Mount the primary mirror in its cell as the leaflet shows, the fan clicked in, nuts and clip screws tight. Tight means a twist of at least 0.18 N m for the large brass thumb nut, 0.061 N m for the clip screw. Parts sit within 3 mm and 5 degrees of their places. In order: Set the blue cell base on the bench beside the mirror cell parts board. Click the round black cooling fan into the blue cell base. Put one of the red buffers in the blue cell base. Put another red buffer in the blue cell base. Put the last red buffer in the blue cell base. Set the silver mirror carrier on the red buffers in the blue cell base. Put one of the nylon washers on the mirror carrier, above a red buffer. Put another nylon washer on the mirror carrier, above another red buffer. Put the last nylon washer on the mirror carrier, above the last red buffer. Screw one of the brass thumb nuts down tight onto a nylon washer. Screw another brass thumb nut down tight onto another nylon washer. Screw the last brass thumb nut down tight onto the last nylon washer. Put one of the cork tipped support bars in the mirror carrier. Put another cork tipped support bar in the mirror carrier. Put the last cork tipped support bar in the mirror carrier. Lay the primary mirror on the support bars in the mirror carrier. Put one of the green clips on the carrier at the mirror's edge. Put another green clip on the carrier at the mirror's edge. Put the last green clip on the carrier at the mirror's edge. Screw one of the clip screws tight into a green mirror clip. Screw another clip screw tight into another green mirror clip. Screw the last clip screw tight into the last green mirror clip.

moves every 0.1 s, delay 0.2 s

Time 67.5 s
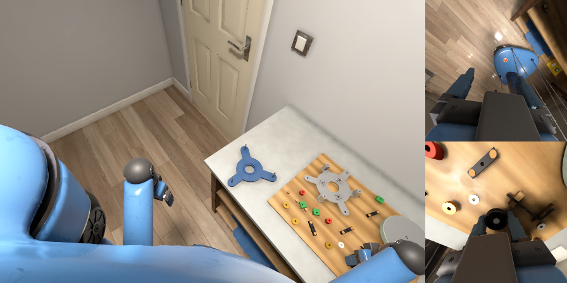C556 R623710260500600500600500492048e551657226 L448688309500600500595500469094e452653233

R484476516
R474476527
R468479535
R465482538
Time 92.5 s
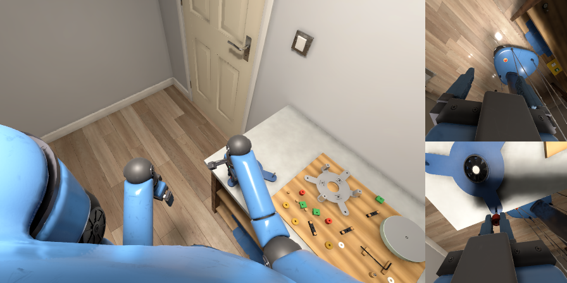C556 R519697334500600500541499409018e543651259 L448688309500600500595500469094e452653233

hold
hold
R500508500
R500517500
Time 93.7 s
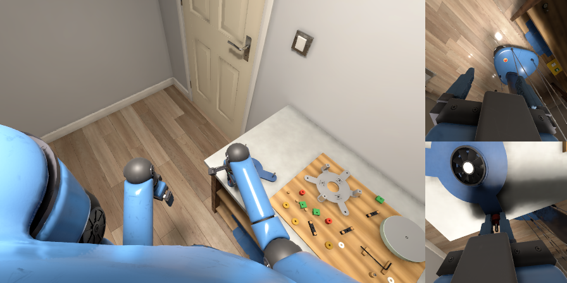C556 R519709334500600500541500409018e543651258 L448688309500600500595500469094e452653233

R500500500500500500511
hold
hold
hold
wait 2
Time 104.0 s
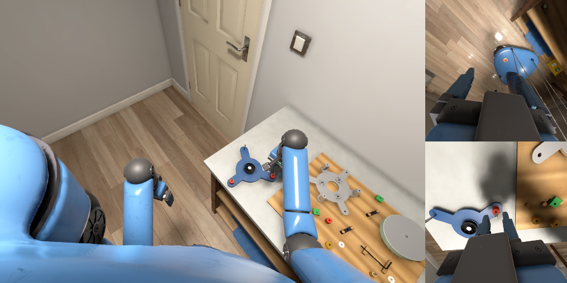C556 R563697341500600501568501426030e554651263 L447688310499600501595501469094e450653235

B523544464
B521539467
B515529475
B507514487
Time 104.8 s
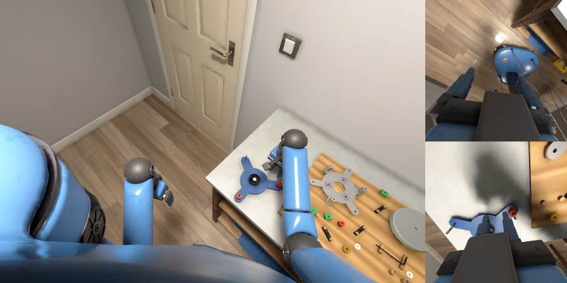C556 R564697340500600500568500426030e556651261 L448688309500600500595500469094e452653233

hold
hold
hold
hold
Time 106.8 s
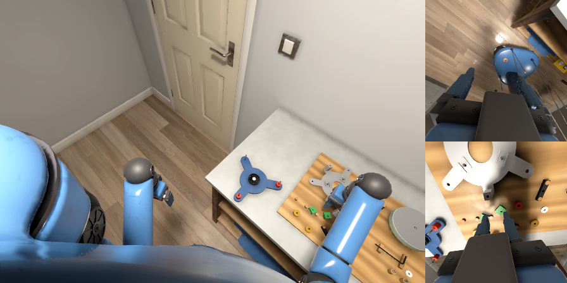C556 R611696300499600501575501434033e563656239 L448688309500600500595500469094e452653233

R516515487500499499500
R507509494
R502502498
hold
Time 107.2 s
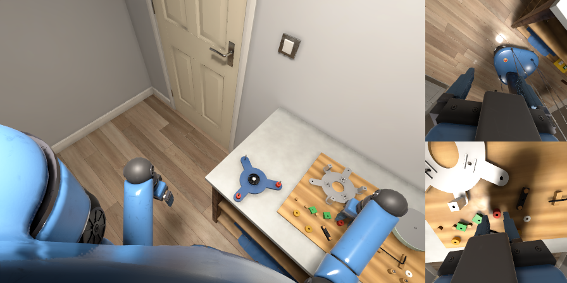C556 R620703292500600500576500435033e564656237 L448688309500600500595500469094e452653233

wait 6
R500500501
hold
hold
hold
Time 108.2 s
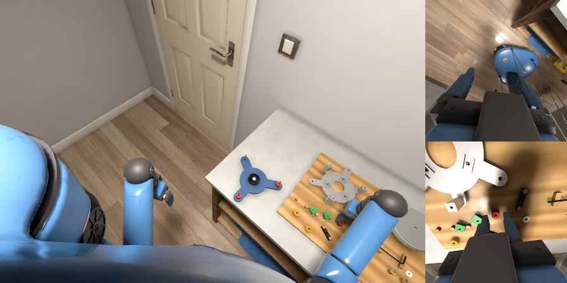C556 R621703292500600500576500435033e564656237 L448688309500600500595500469094e452653233

R500505501
R499510501
R499511500
R500511500
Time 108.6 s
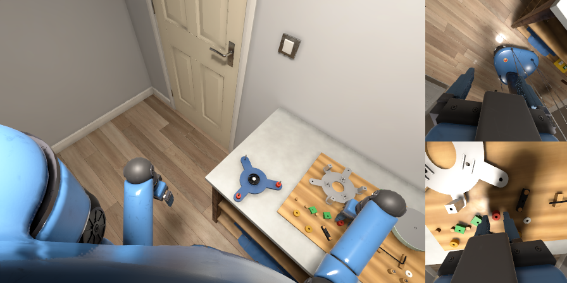C556 R621705292500600500576500435033e564656237 L448688309500600500595500469094e452653233

R500509500
R500506500
hold
hold
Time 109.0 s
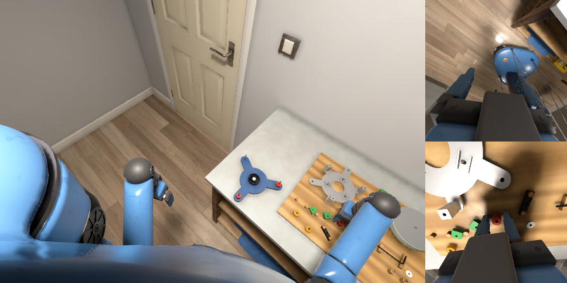C556 R621709292500600500576500435033e563656237 L448688309500600500595500469094e452653233

R500500500500500500467
R500500500
hold
hold
hold
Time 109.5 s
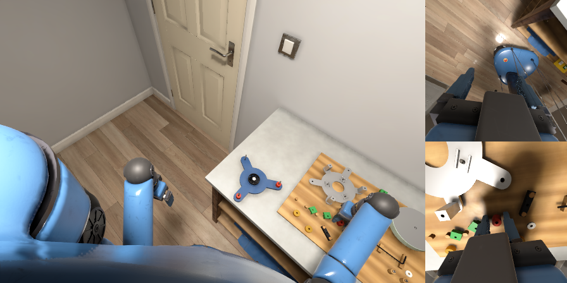C556 R621710292500600500576500435020e563656237 L448688309500600500595500469094e452653233

hold
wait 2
R498490502
R494480505
R484473513
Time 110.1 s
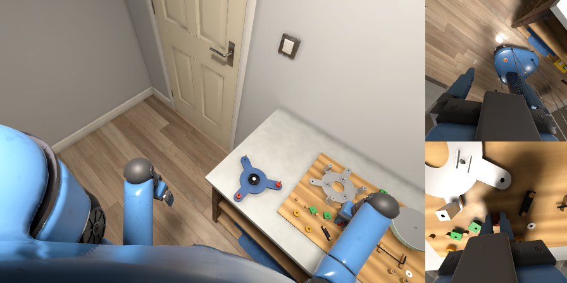C556 R620709292500600500576500435019e563656237 L448688309500600500595500469094e452653233

R473470521
R465472528
R461477531
R459482533
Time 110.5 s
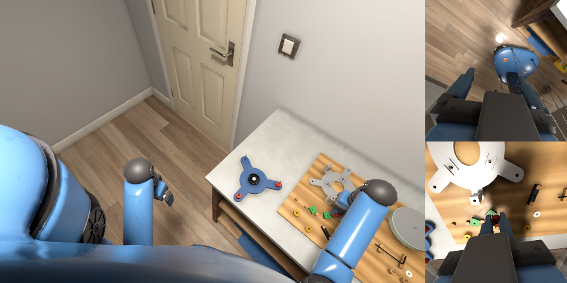C556 R612697300501600500576499435019e563656238 L448688309500600500595500469094e452653233

R459486534
R458489534501500501500
R458491534502500501500
R457494535
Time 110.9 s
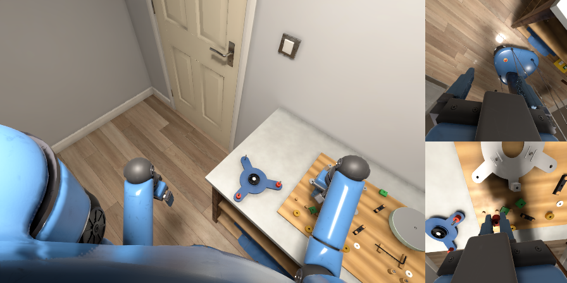C556 R592689316501600500576500435019e561655246 L448688309500600500595500469094e452653233

R456496535500500501500
R457497534499500501500
R457498535
R457500535
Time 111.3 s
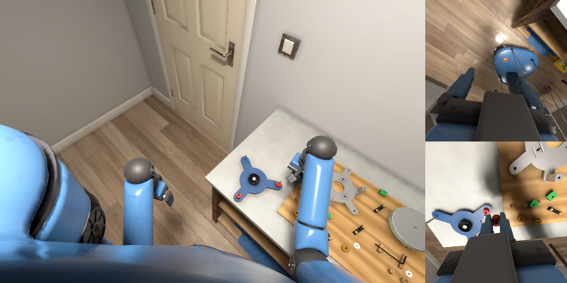C556 R573687331500600500576500435019e559652256 L448688309500600500595500469094e452653233

R457502534
R457505534
R457507535500500500500
R459509534
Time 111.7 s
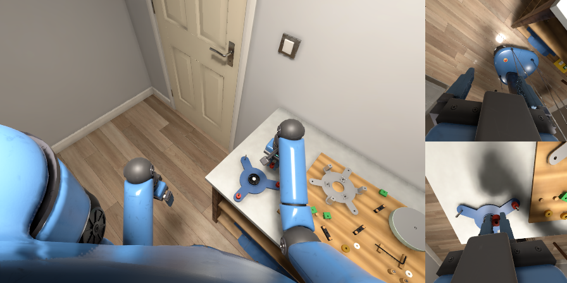C556 R556687344500600500576500435019e555649265 L448688309500600500595500469094e452653233

R462511532
R470512524
R480511516
R491507508
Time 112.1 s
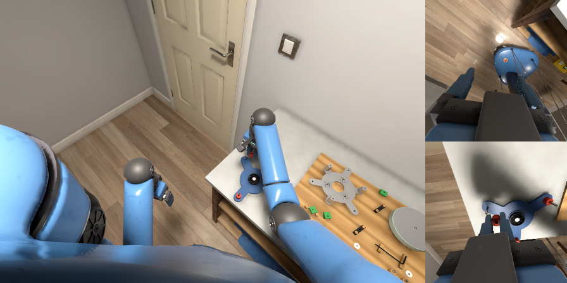C556 R537693359501600499576499435019e547639280 L448688309500600500595500469094e453653233

R498501502
hold
hold
hold
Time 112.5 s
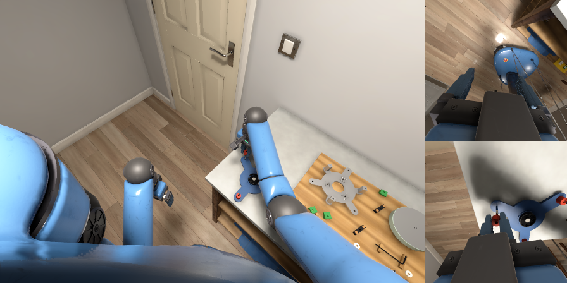C556 R535694362500600500576500435019e546638283 L448688309500600500595500469094e452653233

hold
hold
R501504500
R502507500
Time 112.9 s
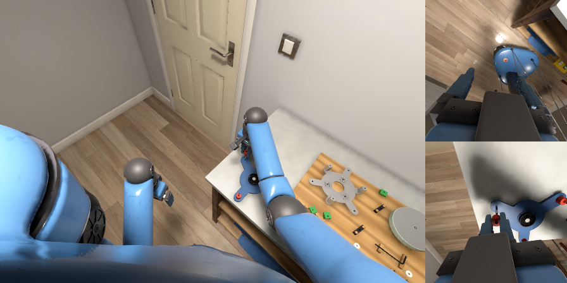C556 R535694361500600500576500435019e546638282 L448688309500600500595500469094e452653233

R502507500
R501505500
R500505500
R500505500
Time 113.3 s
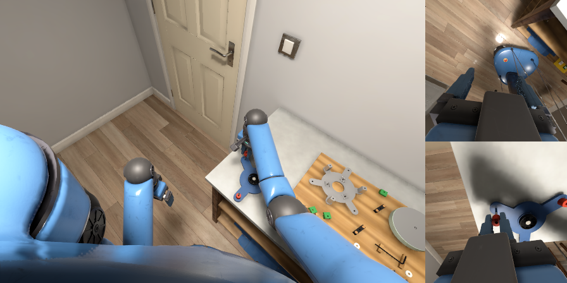C556 R536697362500600500576500435019e546638283 L448688309500600500595500469094e452653233

hold
hold
hold
R500509500
R500517500
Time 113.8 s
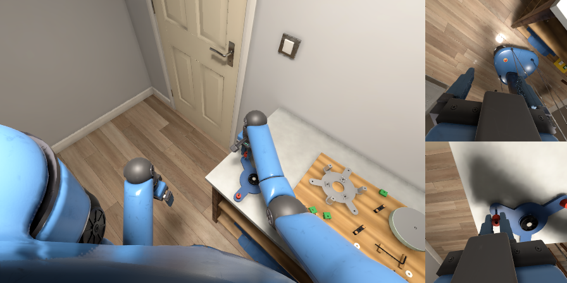C556 R536698362500600500576500435019e546638283 L448688309500600500595500469094e452653233

R500520500
R500518499
R500513499
R500508500
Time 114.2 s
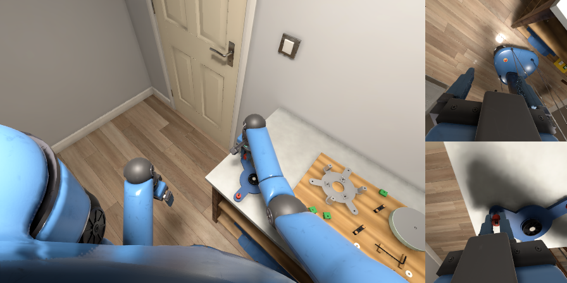C556 R536706362500600500576499435019e546637283 L448688309500600500595500469094e452653233

hold
hold
hold
R500500500500500501515
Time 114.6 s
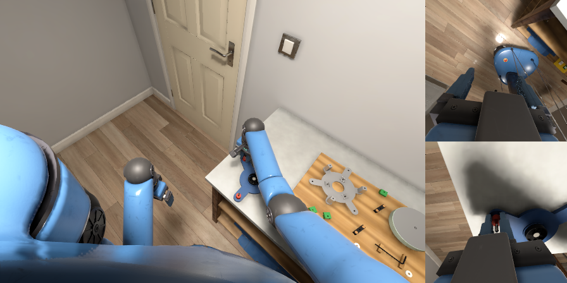C556 R536709362500600500576500435019e546637284 L448688309500600500595500469094e452653233

R500500500500500501511
hold
hold
hold
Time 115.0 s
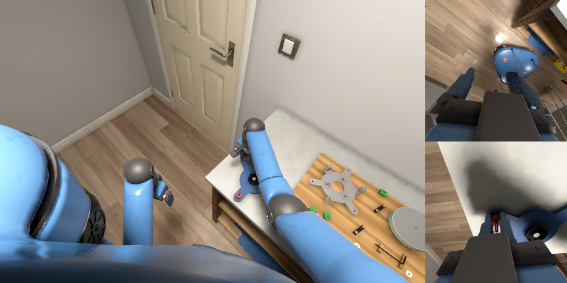C556 R536709362500600500576500435033e546637283 L448688309500600500595500469094e452653233

hold
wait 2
R500490499
R500479499
R500473500
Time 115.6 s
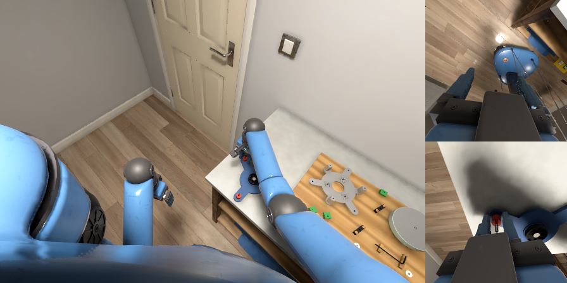C556 R536708362500600500576500435030e546637283 L448688309500600500595500469094e452653233

R502472499
R516476493
R533482487
R544487483
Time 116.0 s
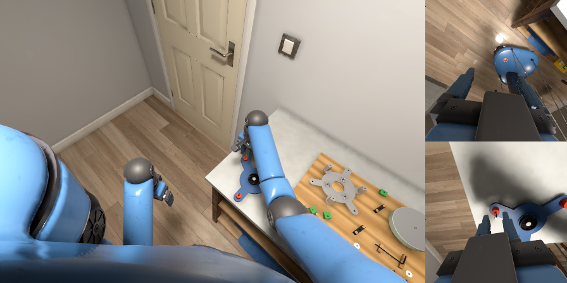C556 R539695360500600500576500435030e548639281 L448688309500600500595500469094e453653233

R549490481499500500537
R550493480499501499500
R550495480
R550497480500501500500
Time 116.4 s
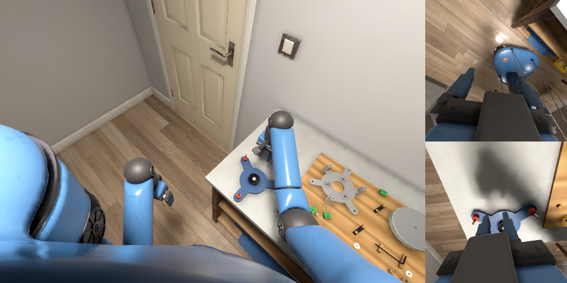C556 R556691354499600500576500435030e553643276 L448688309500600500595500469094e452653233

R550497480500501500500
R550498480
R550499481500501499500
R550500480
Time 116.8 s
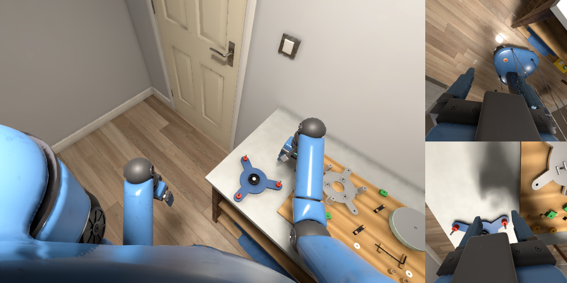C556 R581689344499600500575501434067e563647268 L448688309500600500595500469094e452653233

R550501480
R550501480499501500500
R550502480
R550503481500501499500
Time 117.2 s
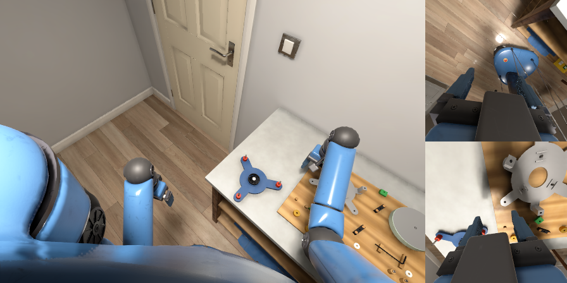C556 R603690335499600500574501433067e571648264 L448688309500600500595500469094e452653233

R549505481500501499500
R548506481
R545508482500501499500
R535508486
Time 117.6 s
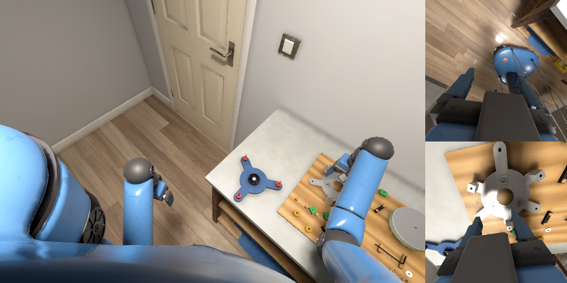C556 R625692326499600500574500432067e579646263 L448688309500600500595500469094e452653233

R523507490
R511504496
R503501499
hold
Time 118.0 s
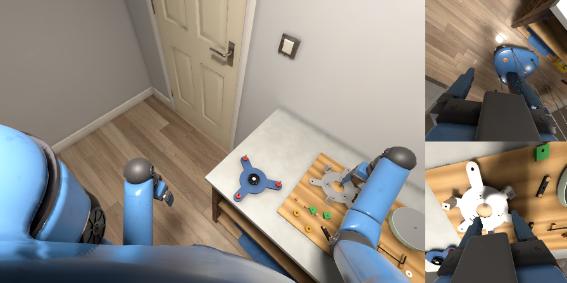C556 R637695322500600500573500432067e584644262 L448688309500600500595500469094e452653233

hold
hold
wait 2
R502506498
R503512496
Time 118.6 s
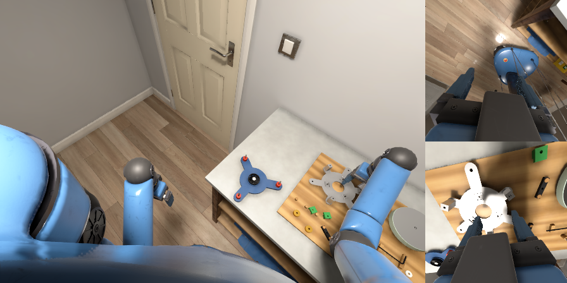C556 R637695322500600500573500432067e584644262 L448688309500600500595500469094e452653233

R502516496
R501519498
R500521500500501500500
R500520500
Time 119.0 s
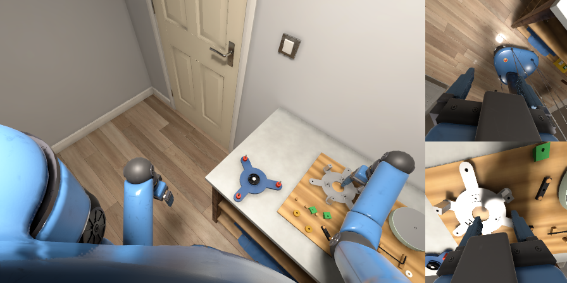C556 R638701320500600500573500432067e584645261 L448688309500600500595500469094e452653233

R500513500
R500507500
R500503500
hold
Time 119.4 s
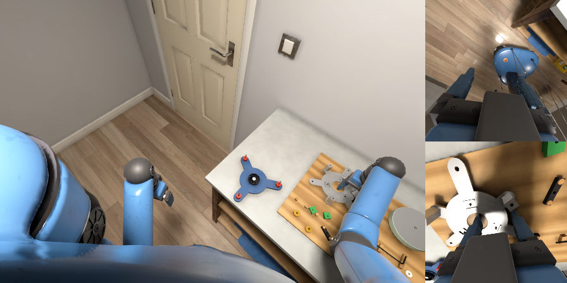C556 R638708320500600500572500431067e584645261 L448688309500600500595500469094e452653233

hold
R500501500500500500460
R500501500500500500460
R500501500500500500460
hold
R500501500500500500460
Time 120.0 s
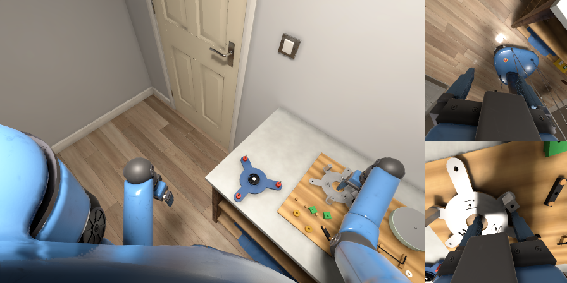C556 R638708321500600500573500431066e585645261 L448688309500600500595500469094e452653233

R500501499500500500460
R501501499500500500490
R501501499500500500490
R501501500500500500490
R500501500
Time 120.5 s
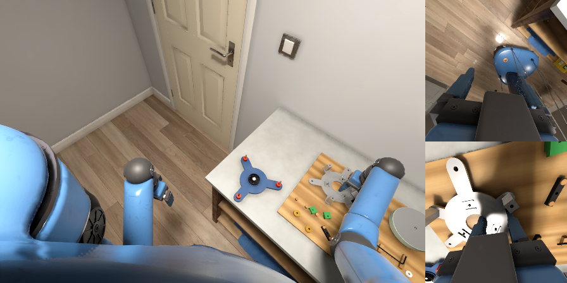C556 R638708321500600500573500431048e585645261 L448688309500600500595500469094e453653233

hold
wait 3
R499492500
R495482501500499500500
R481475505500496500500
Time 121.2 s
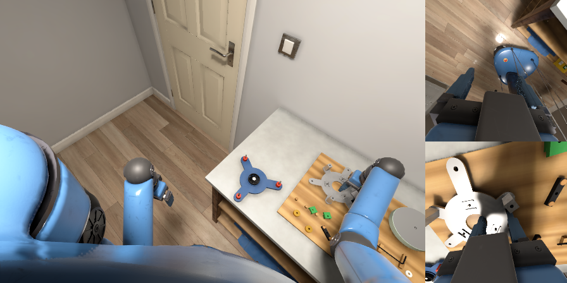C556 R637707320500600500573500431048e584645261 L448688309500600500595500469094e452653233

R465474508500493500500
R454478510500488500500
R449482511500483501500
R447488511500480501500
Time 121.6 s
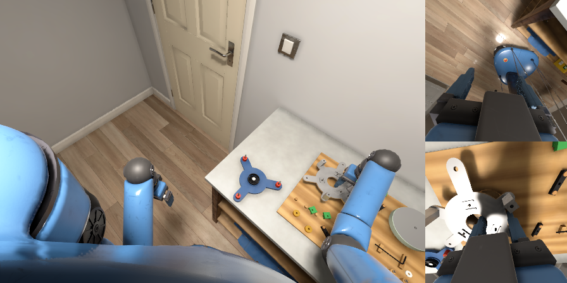C556 R624697324501600500580499440048e577648260 L448688309500600500595500469094e452653233

R447491512500480501500
R447494512500480501500
R446495512501479501500
R446496512501479501500
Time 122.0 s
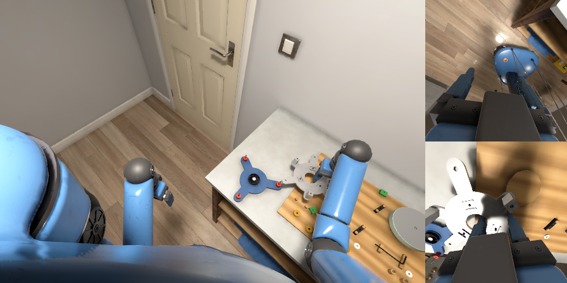C556 R601694329501600499594499467048e568651258 L448688309500600500595500469094e452653233

R446497512500479501500
R446499512500479501500
R447500512500480501500
R448502512500481501500
